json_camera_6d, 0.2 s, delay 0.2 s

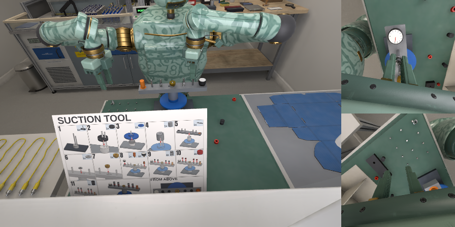R -259 -120 667, 4 72 69, 34 -66 67, 32. L 95 -164 695, 3 72 69, -32 66 -67, 12. Base. Camera 577, -5 -72 -70
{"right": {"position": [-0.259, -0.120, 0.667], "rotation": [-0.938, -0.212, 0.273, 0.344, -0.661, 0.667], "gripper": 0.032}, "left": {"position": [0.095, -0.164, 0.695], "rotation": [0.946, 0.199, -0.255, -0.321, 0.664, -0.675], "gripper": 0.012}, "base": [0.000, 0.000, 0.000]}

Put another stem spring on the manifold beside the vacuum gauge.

{"right": {"position": [-0.259, -0.120, 0.667], "rotation": [-0.938, -0.212, 0.273, 0.344, -0.661, 0.667], "gripper": 0.032}, "left": {"position": [0.095, -0.161, 0.697], "rotation": [0.946, 0.199, -0.254, -0.321, 0.664, -0.675], "gripper": 0.000}, "base": [0.000, 0.000, 0.000]}
